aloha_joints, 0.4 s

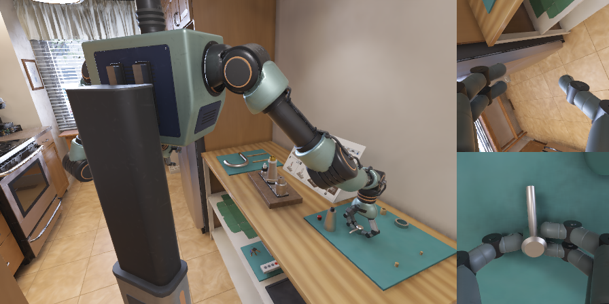R joints 7 39 52 43 -68 -72, 382 -579 874, 0 0 -100, 68 74 0, 16, tips 0 -18 129, 12 15 130, -12 15 131. L joints -22 19 120 1 -55 21, 458 327 1035, 69 13 -72, -71 -8 -70, 60, tips 0 39 145, 12 -38 147, -12 -38 146. Torso joints 940. Base. Camera -434 -426 1498, 84 40 -37, 42 -91 -5
[-0.390, 0.325, 2.095, 0.011, -0.956, 0.374, 0.48, 0.000, 0.039, 0.145, 0.012, -0.038, 0.147, -0.012, -0.038, 0.146, 0.120, 0.687, 0.916, 0.744, -1.184, -1.255, 0.13, 0.000, -0.018, 0.129, 0.012, 0.015, 0.130, -0.012, 0.015, 0.131, 0.940, 0.000, 0.000, 0.000]

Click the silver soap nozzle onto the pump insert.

[-0.390, 0.325, 2.095, 0.010, -0.956, 0.374, 0.48, 0.000, 0.039, 0.145, 0.012, -0.038, 0.147, -0.012, -0.038, 0.146, 0.120, 0.687, 0.916, 0.744, -1.184, -1.255, 0.01, 0.000, -0.011, 0.125, 0.012, 0.009, 0.127, -0.012, 0.008, 0.127, 0.940, 0.000, 0.000, 0.000]
